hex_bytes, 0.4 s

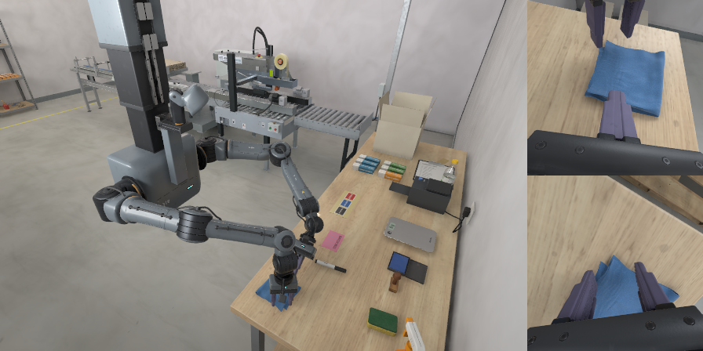R 70 957 662, -2 100 -2, -100 -2 -7, 52. L 127 947 787, -42 64 -64, -84 0 55, 0. Base. Camera 1898, 0 53 85, 100 0 0

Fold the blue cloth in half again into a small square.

7928477968567D99BC6CB800800800800800800FFF800800800
